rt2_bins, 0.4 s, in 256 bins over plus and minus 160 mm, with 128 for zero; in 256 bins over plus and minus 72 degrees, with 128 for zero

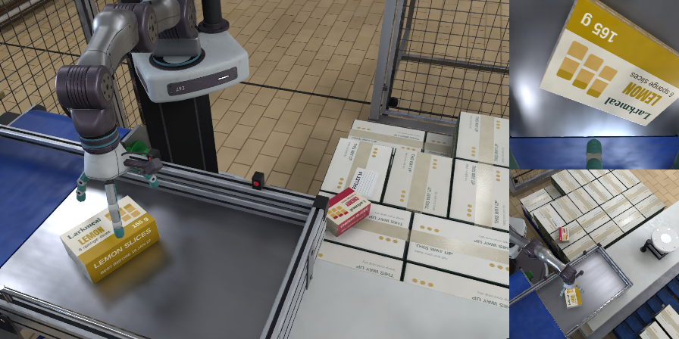R 520 -250 895, 6 -3 -100, 34 -94 5, 119, tips 0 -74 120, 64 37 120, -64 37 120. Camera 1161 -248 1480, -70 28 -66, 41 91 -4

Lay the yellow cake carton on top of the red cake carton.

0 128 128 123 128 128 128 0 128 128 128 128 128 128 128 128 128
